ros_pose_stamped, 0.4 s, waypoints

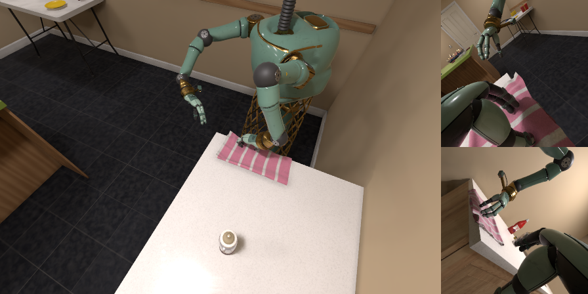R 425 62 42, 7 56 -82, -21 82 54, 81, tips 12 -10 103, 18 89 104, 3 90 105. L 265 253 14, -10 -15 -98, -71 70 -3, 43, tips 13 -11 105, 18 -67 105, 4 -67 106. Camera 539 676 714, -19 -54 -82, -94 33 0
right_pose: {position: {x: 0.4249, y: 0.0622, z: 0.0415}, orientation: {x: -0.092, y: 0.951, z: 0.289, w: 0.064}}
right_gripper: {position: 0.0806}
right_thumb: {thumb_x: 0.0125, thumb_y: -0.0101, thumb_z: 0.1033}
right_index: {index_x: 0.0180, index_y: 0.0889, index_z: 0.1043}
right_middle: {middle_x: 0.0033, middle_y: 0.0896, middle_z: 0.1052}
left_pose: {position: {x: 0.2646, y: 0.2526, z: 0.0142}, orientation: {x: 0.384, y: -0.919, z: 0.048, w: 0.074}}
left_gripper: {position: 0.0432}
left_thumb: {thumb_x: 0.0128, thumb_y: -0.0114, thumb_z: 0.1045}
left_index: {index_x: 0.0178, index_y: -0.0671, index_z: 0.1052}
left_middle: {middle_x: 0.0035, middle_y: -0.0674, middle_z: 0.1056}

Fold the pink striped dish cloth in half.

right_pose: {position: {x: 0.4250, y: 0.0628, z: 0.0415}, orientation: {x: -0.092, y: 0.951, z: 0.289, w: 0.064}}
right_thumb: {thumb_x: 0.0125, thumb_y: -0.0104, thumb_z: 0.1034}
right_index: {index_x: 0.0180, index_y: 0.0889, index_z: 0.1045}
right_middle: {middle_x: 0.0034, middle_y: 0.0900, middle_z: 0.1051}
left_pose: {position: {x: 0.2842, y: 0.2423, z: 0.0119}, orientation: {x: 0.384, y: -0.919, z: 0.046, w: 0.076}}
left_gripper: {position: 0.0437}
left_thumb: {thumb_x: 0.0129, thumb_y: -0.0115, thumb_z: 0.1046}
left_index: {index_x: 0.0178, index_y: -0.0668, index_z: 0.1054}
left_middle: {middle_x: 0.0026, middle_y: -0.0691, middle_z: 0.1055}
